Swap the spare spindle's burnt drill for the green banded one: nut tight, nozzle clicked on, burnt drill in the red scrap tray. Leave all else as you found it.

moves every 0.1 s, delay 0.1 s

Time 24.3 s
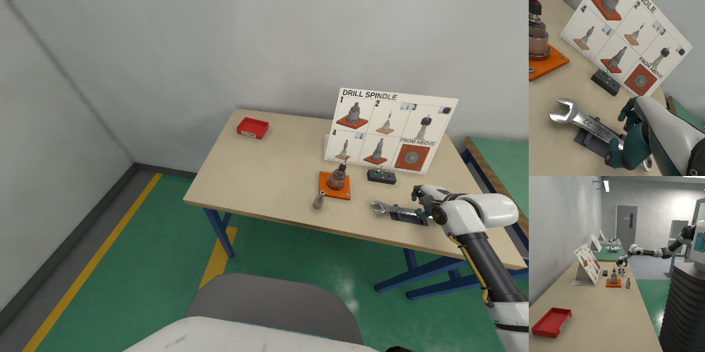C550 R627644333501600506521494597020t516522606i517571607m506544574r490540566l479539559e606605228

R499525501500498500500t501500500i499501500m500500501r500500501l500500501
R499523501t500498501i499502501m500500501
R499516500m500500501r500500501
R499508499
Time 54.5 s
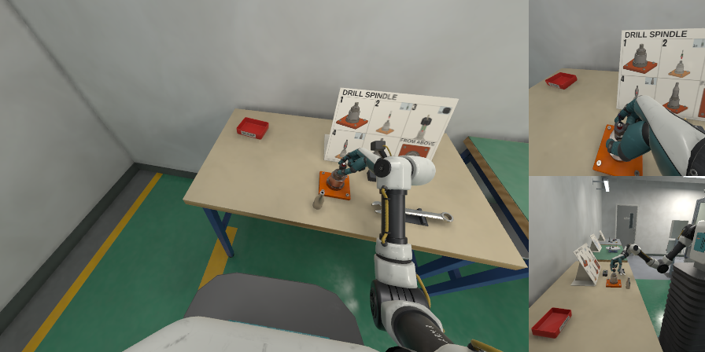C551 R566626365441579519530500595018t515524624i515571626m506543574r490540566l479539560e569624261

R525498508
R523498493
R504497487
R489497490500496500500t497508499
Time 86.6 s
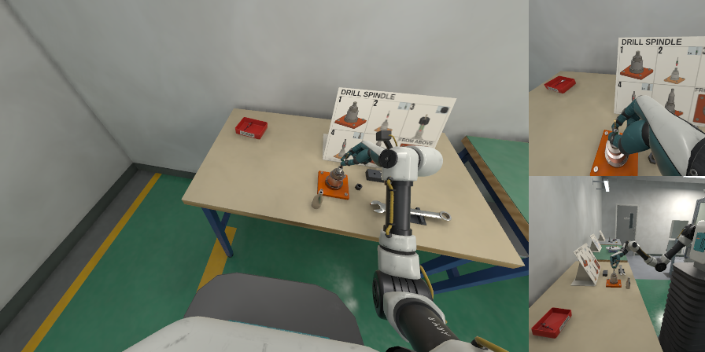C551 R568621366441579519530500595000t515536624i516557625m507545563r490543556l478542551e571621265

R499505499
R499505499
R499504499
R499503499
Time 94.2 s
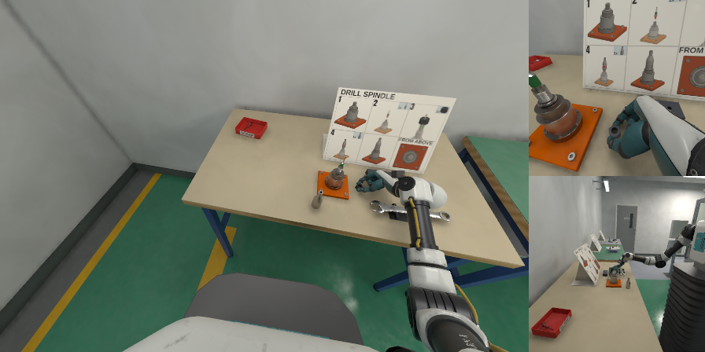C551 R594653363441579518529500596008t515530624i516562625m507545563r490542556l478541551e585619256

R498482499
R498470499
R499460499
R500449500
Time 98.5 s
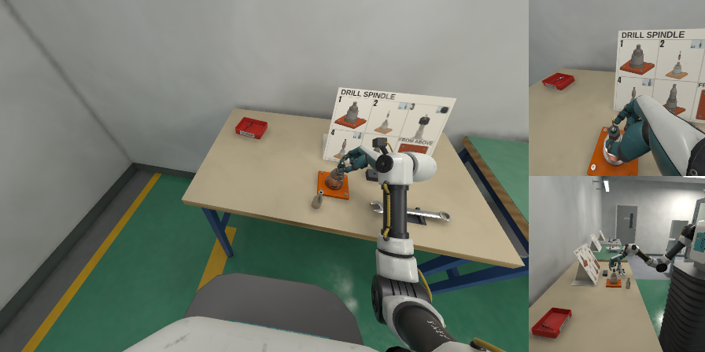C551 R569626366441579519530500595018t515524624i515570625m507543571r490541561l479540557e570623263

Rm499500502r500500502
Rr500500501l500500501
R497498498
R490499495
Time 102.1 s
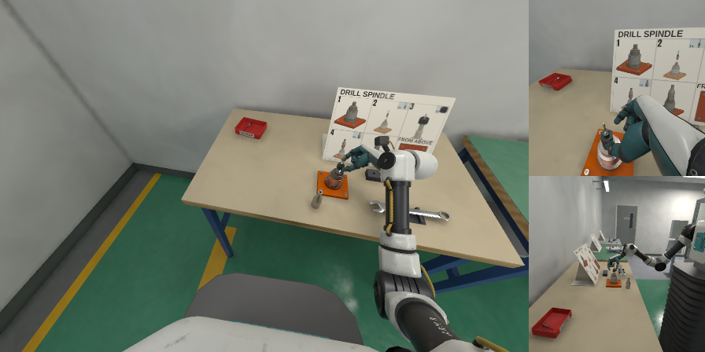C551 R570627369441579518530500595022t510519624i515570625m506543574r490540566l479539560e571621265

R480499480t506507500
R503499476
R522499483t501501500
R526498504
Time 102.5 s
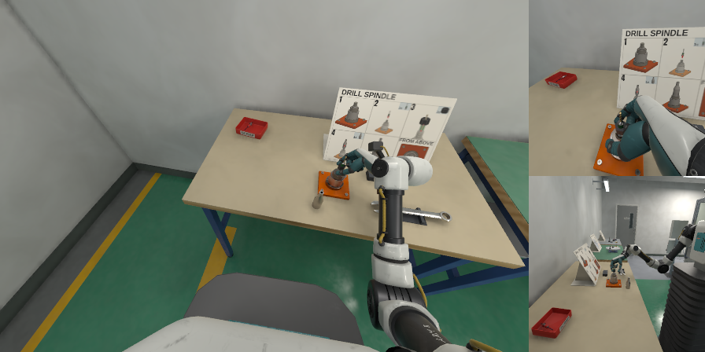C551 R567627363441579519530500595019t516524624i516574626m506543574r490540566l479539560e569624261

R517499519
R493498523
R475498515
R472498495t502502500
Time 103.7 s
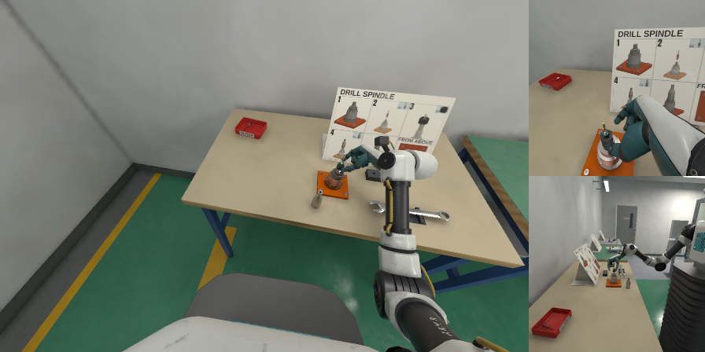C551 R570627369441579518530500595023t511519625i515570625m506543574r490540566l479539560e571621265

R481499480t506507499
R504499476
R522499484t501501500
R525498504t499500500
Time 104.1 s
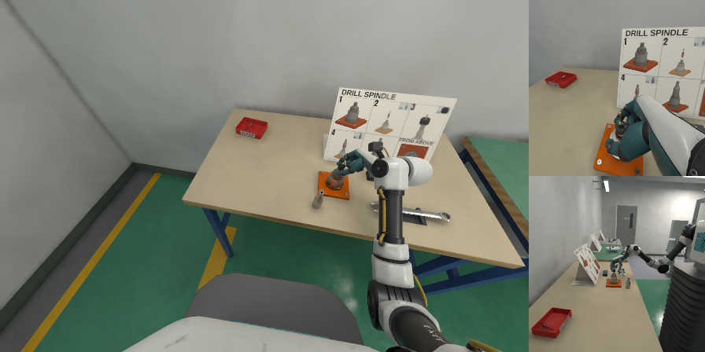C551 R567627363441579519530500595019t516524624i516574626m506543574r490540566l479539560e569625261

R516499519
R493498523
R476498514
R472498495
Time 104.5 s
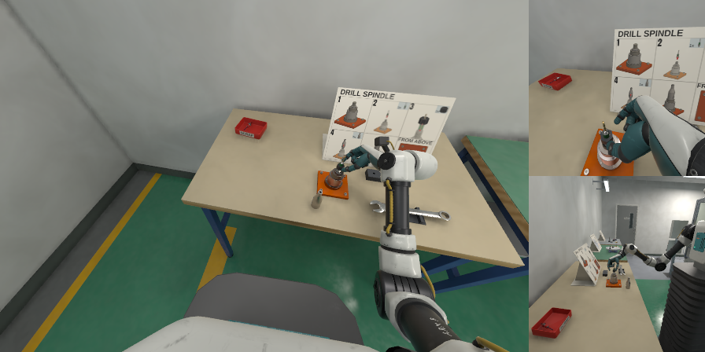C551 R570627369441579518530500595022t511519624i515570625m506543574r490540566l479539560e571621265

R478499481t506507500
R490499480
Rt501501500
hold
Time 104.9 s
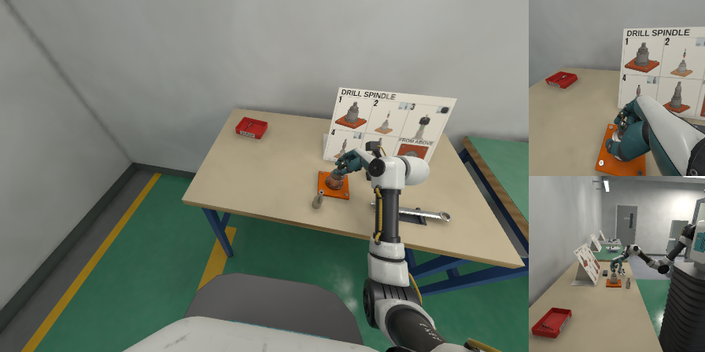C551 R564627364441579519530500595017t516524624i515570625m506543574r490540566l479539560e566625262

hold
hold
R512499495
R524499493
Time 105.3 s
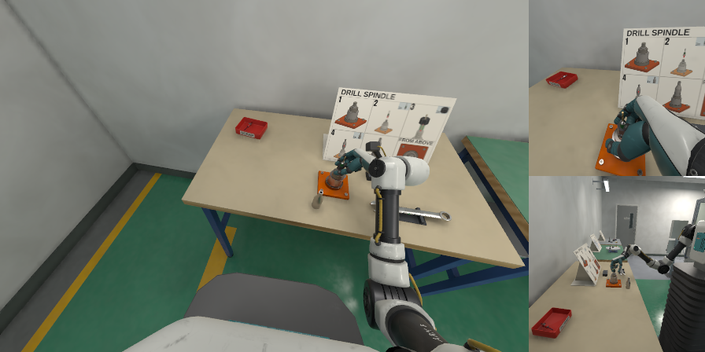C551 R564627364441579519530500595017t516524624i515570625m506543574r490540566l479539560e566625261

R527499505i499498500
R517499518
R494497523
R476498515i500499500
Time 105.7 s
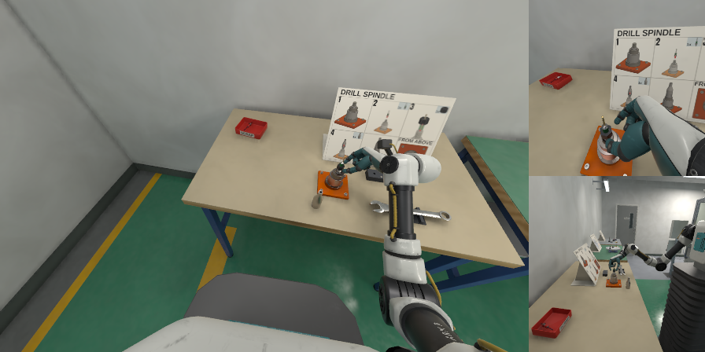C551 R572627368441579518530500595017t515524624i515570625m506543574r490540566l479539560e573622263

R472498495t502502500
R480499480t504507500
R503499476
R522499484
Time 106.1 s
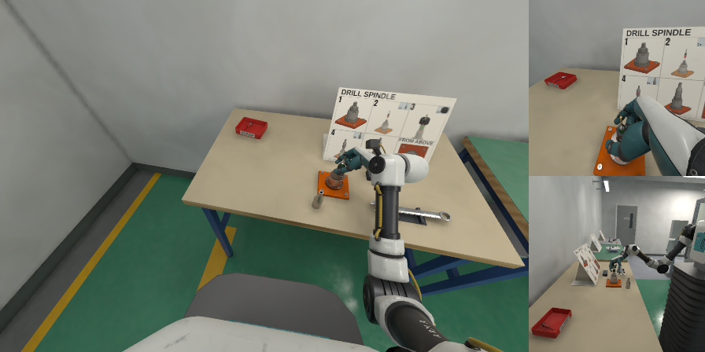C551 R565627365441579519530500595018t515524624i515570626m506543574r490540566l479539560e567624263

R526499504
R516499519t500499500
R493497523
R475498514
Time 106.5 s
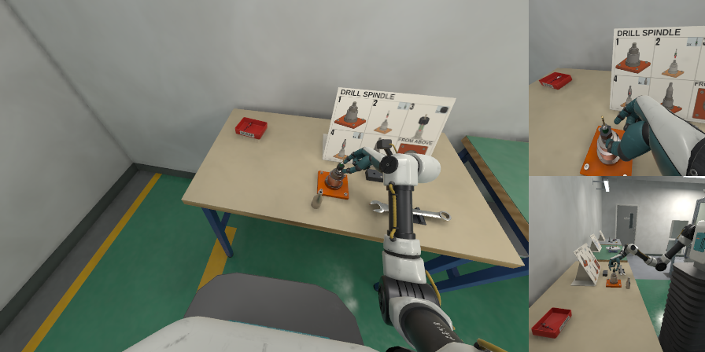C551 R572627368441579518530500595018t515524625i515570626m506543574r490540566l479539560e573622263

R472499495t502503500
R481499480t505508500
R504499476t502504500
R522498483
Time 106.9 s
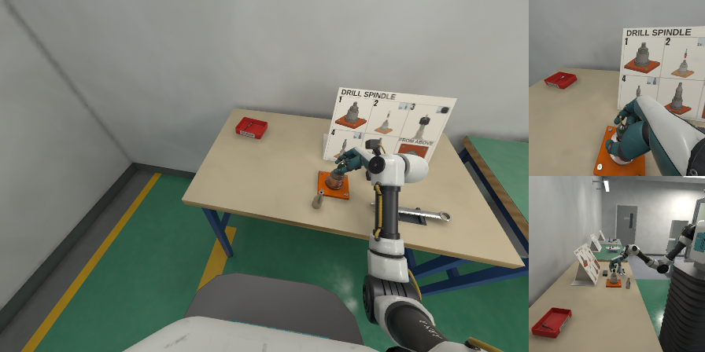C551 R565627365441579519530500595018t515524625i515570626m506543574r490540566l479539560e567624263

R525499503t499500500
R516499519i500494499
R493498524
R476498515i500499500
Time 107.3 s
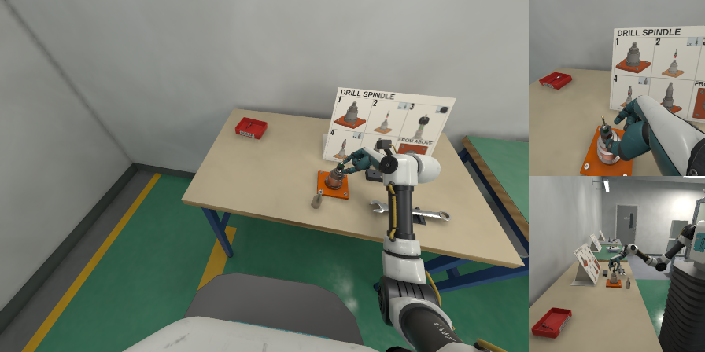C551 R572627368441579519530500595017t515524625i515570625m506543574r490540566l479539560e573622263

R472498495
R481499480t506507499
R503499475
R521499484t501501500
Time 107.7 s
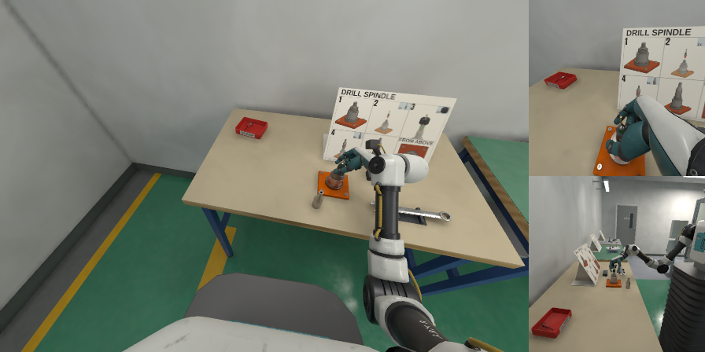C551 R565627365441579519530500595018t515524624i515570626m506543574r490540566l479539560e567624263

R525498504
R517499519
R494498523
R475498515
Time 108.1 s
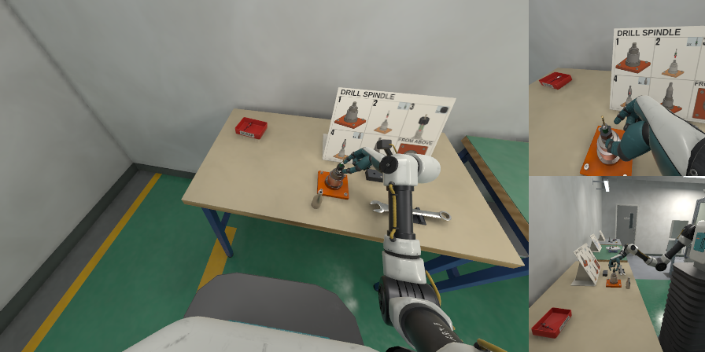C551 R572628368441579519530500595018t515524625i515570626m506543574r490540566l479539560e573622263

R471498495
R480499480t505507499
R504500476
R522499484t500501500
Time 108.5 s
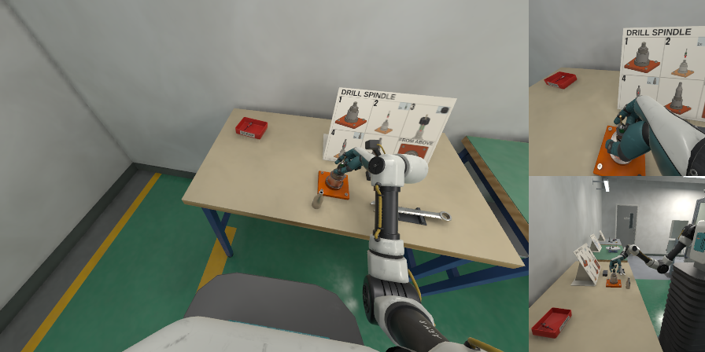C551 R565628365441579519530500595018t515524624i515570626m506543574r490540566l479539560e567624263

R526498504
R516499519
R493498523
R475498515
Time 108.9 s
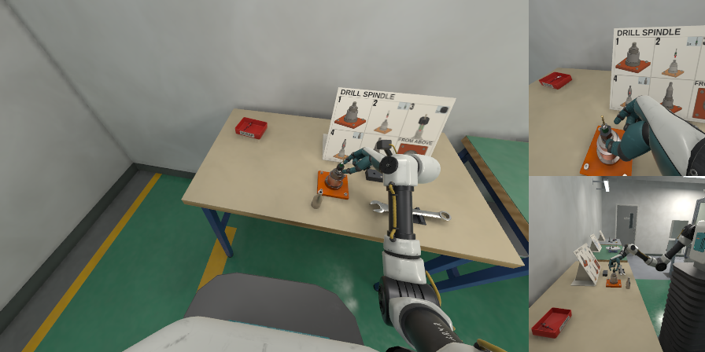C551 R572628368441579519530500595018t515524625i515570626m506543574r490540566l479539560e573622262

R472498495
R481499480t506507500
R503499476
R522498484t501501500
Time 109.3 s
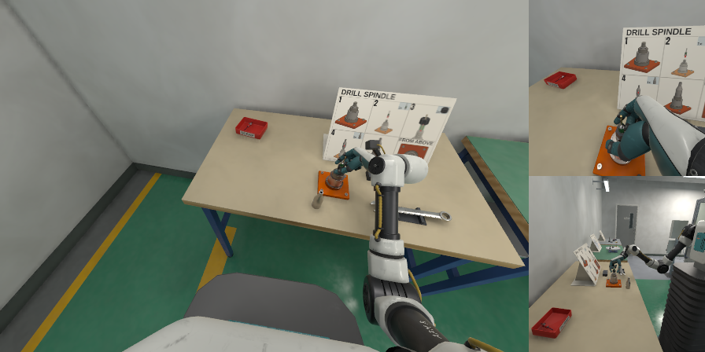C551 R565628365441579519530500595018t515524625i515570626m506543574r490540566l479539560e567624263

R525498504
R516500519t499500500
R493498523
R477498515
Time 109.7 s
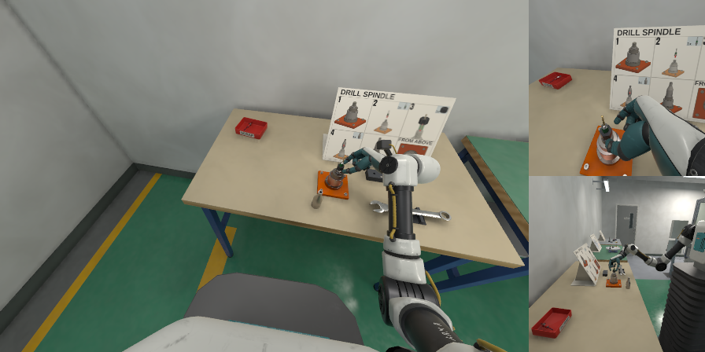C551 R572628368441579519530500595018t515523625i515570626m506543574r490540566l479539560e573622262

R481497500t502503499
R496496489t506508499
R511495485t503507499
R518490488t501502500
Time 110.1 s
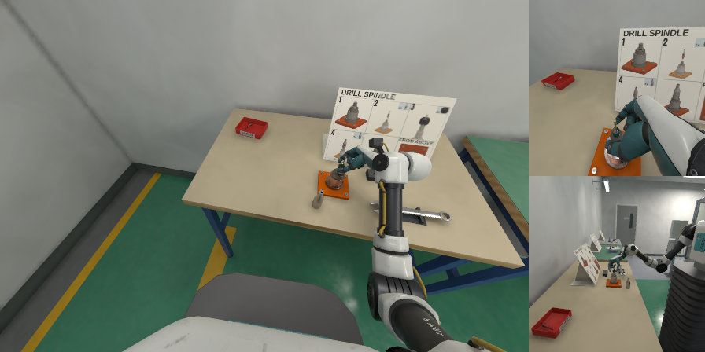C551 R569627367441579519530500595018t515523624i515570626m506543574r490540566l479539560e569623264

R521484491
R523482491t499499500
R520483492t499499500
R515486494
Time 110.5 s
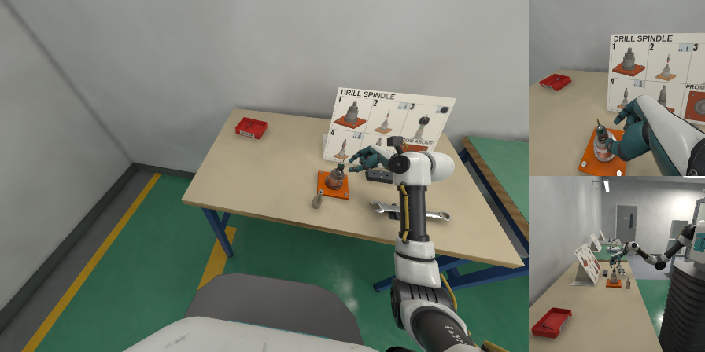C551 R577622364441579519530500595017t516525624i515570626m506543574r490540566l479539560e579620261

R508491496
hold
hold
hold
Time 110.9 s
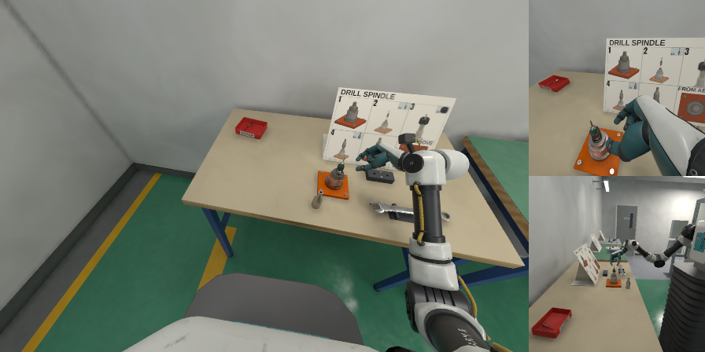C551 R580620362441579519530500595017t515524624i515570626m506543574r490540566l479539560e585617259

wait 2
Rt500496501i499505501
Rt500485502i499517502
Rt500473501i500525500
Rt500470498i500527497
Rt500477497i500520496
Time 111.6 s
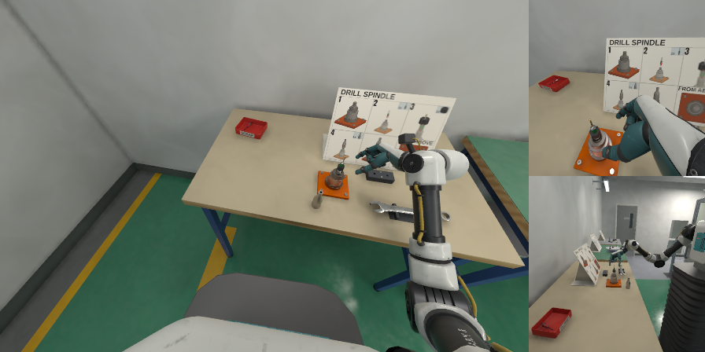C551 R580620362441579519530500595046t515505626i515590627m506543574r490540566l479539560e585617259

Ri500512497
hold
hold
hold
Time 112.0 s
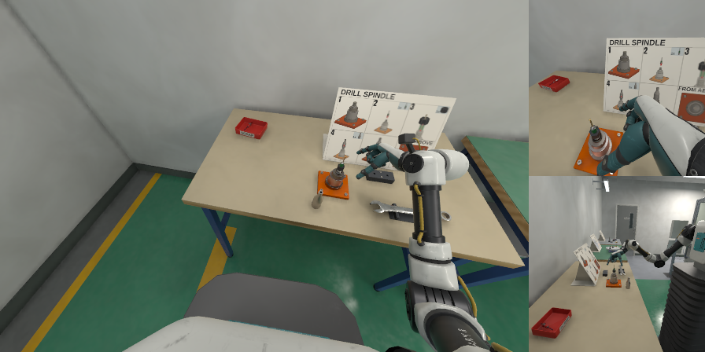C551 R580620362441579519530500595071t515488623i515606623m506543574r490540566l479539560e585617259

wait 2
R504501496500500498500t500508501i500492502
R511505492499499495500t500516500i500482498
R521509485499499490500t500515499
R529512480498498487500t500512494i500487491
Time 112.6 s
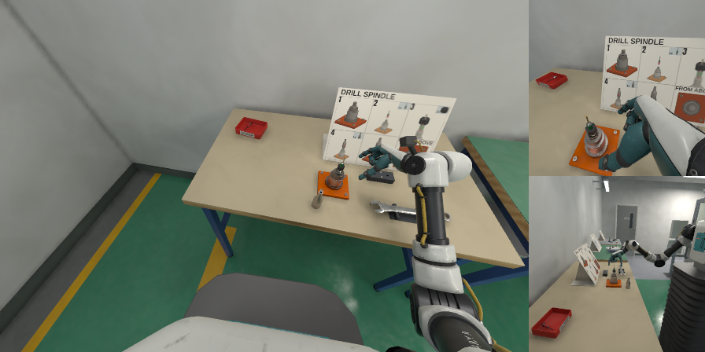C551 R583621360445581518529499596054t515499624i515592624m506543574r490540566l479539560e586617257

R535515476498498484500t500512487i501487484
R539518474497498482500t501511485i502488487
R539519473497498482500t501511488i501490492
R540519473497497482500t500501498i500501499
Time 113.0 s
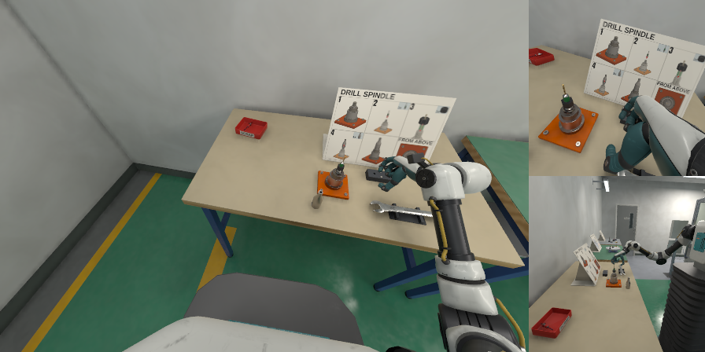C551 R598629351463592514526496596030t516514610i516576608m506543574r490540566l479539560e594614248

R541520473497497481500t500504498i500498499m501500498r500500499l500500499
R540520473497497481500t500504499m501500500r500500501l501500500
R536518475497498483500t500504497i500496499r499500500
R531515478498498485500t501504498i501495499m500500498r500500498l500500498
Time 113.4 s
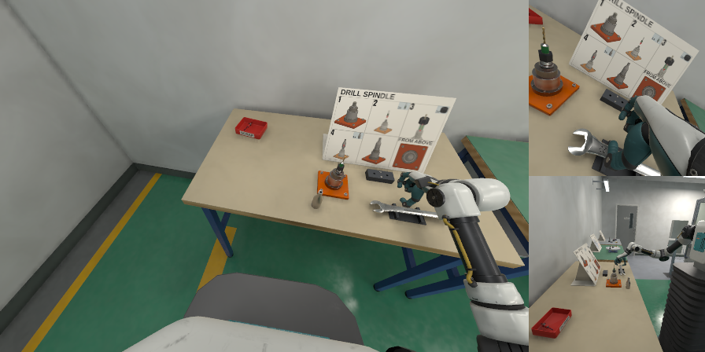C551 R616637341487599509521494598024t516520607i516574607m507543574r490540566l479539559e602609237

R523511484498499489500t500499499i500499500m500501500r500501500l499500500
R515507489499499493500t500502500i500498500m500500499r500500499l500500499
R508503495499500496500t500500501i500502501m500500502r500500502l500500501
Rl501500501
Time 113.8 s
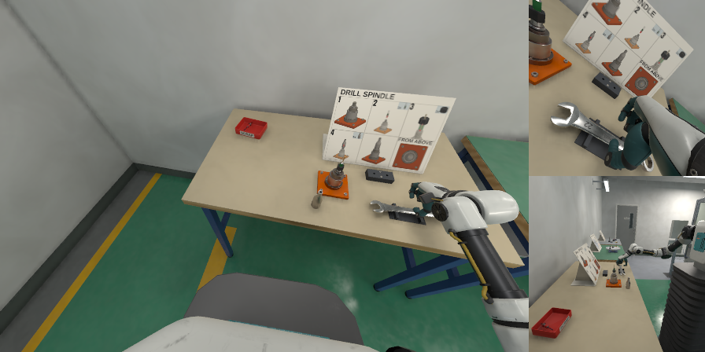C550 R625642335500600507519494598021t516521606i517571607m507544573r490540565l478539559e606605229

R499499500r500500501
hold
Rt500500499
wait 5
R498499501
hold
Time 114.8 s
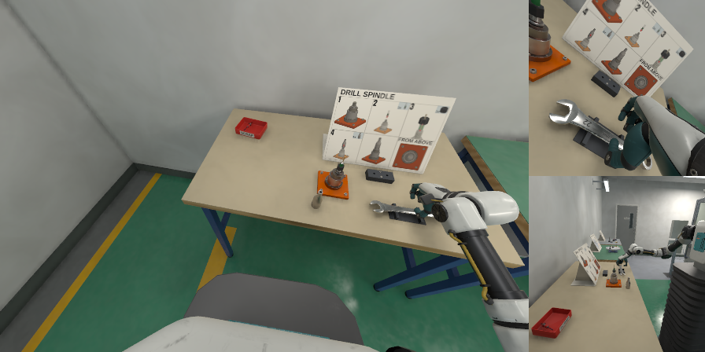C551 R625642334501600506519494598021t517522606i517572608m507543574r490540566l479539560e606605229

hold
hold
R500505500500499500500t500501500i500498499
R500513500500498500500t500504500i500496499m500500498r500500498l500500498
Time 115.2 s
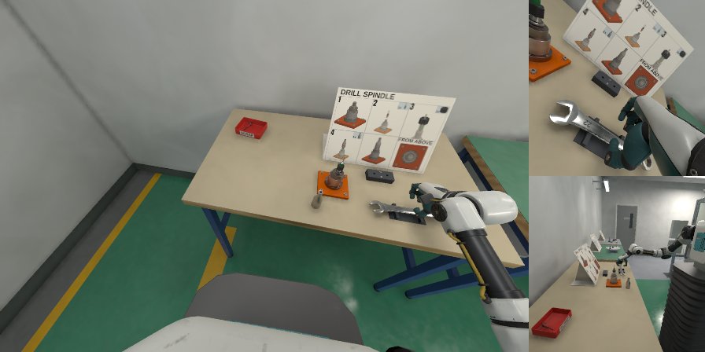C551 R625643335501600506519494598021t517522606i517572608m507543574r490540566l479539560e606606229

R500521500500498500500t500501500i500499500m499500500r500500499l500500499
R499525501500498500500t500503499i500497499m500500498r500500499l500500499
R499523501t500499501i500501501m500500501r500500501l500500501
R499516500t500499501
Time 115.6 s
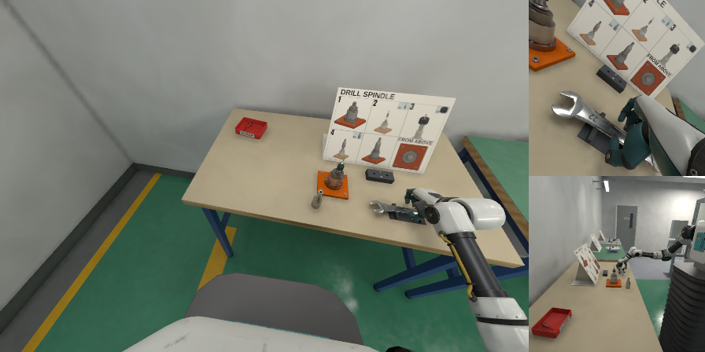C551 R625652335500600506516494598017t517524606i517569607m506543573r490540565l479539558e602609230

R499508499t500499501
R499502499
hold
hold
hold
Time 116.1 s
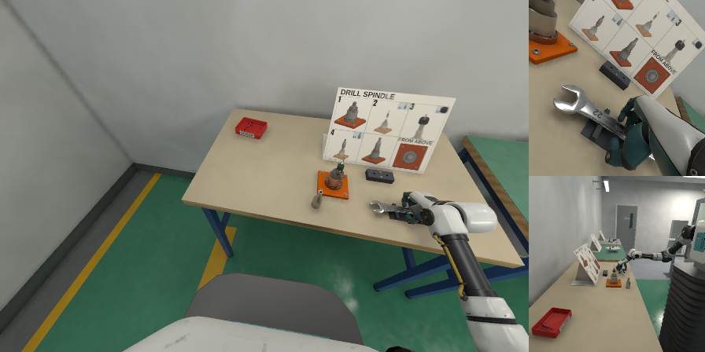C551 R626655335501600506516494598018t517524607i517570608m506543574r490540566l478539559e600612231

Rt501505500i500495500
hold
Ri501495500
Ri501495500
Rt500497500i501495500
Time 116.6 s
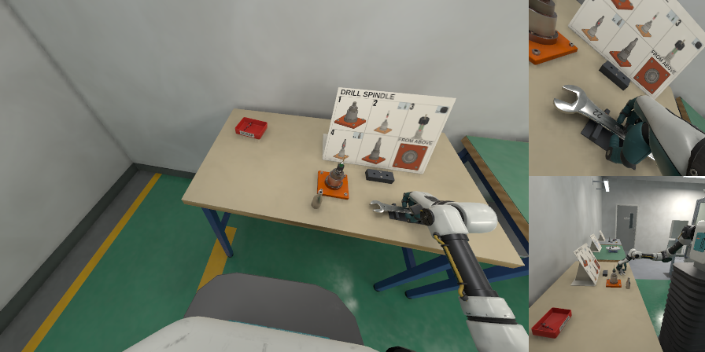C551 R626655335501600506516494598012t517528607i518565608m506543574r490540566l478539559e600612231

Ri500495500
Rt500500499i500498499
Rt500506498i500496497m500500497r500500498l501500498
Rt500509497i501494496r500500497
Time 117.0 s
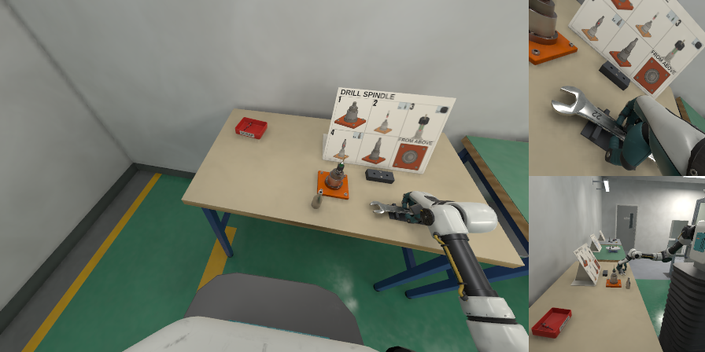C551 R626655335501600506516494598012t517526607i518562608m506543574r490540566l478539559e600612231

Rm500500497l501500497
Rt501508497i502491496m500500497r500500497
Rt501508497m500500497r500500497l501500497
Rm500500497
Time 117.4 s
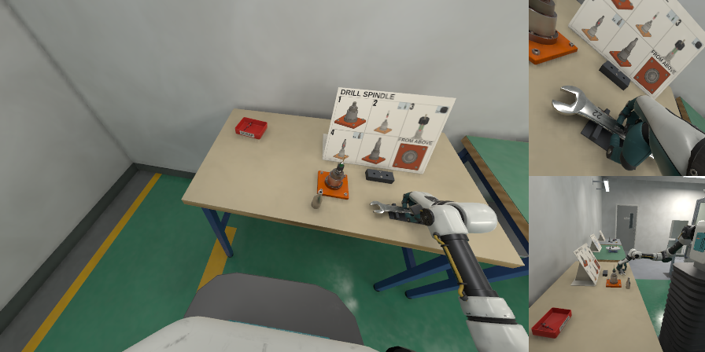C551 R626655335501600506516494598008t517529606i518562607m506543570r490540562l479539556e600612231

Rm500500497r500500497l500500498
Rm500500497l500500498
hold
R499495500i501491496m500500497r500501498l500501498
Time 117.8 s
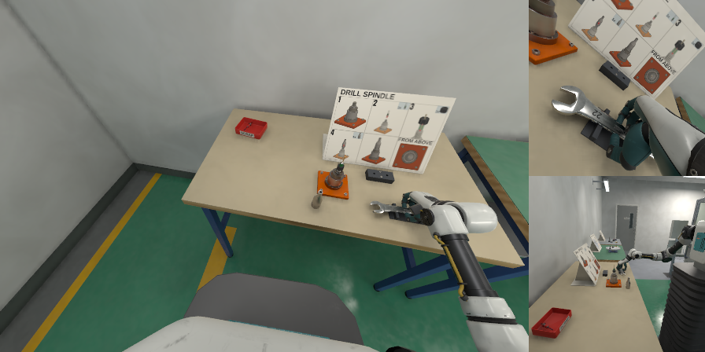C550 R626655335501600506516494598008t518530607i519562608m506543566r490540559l479539553e600612231

R499487500
R499475500
R499464500500499499500m500501499r499501498l500501499
R496454505
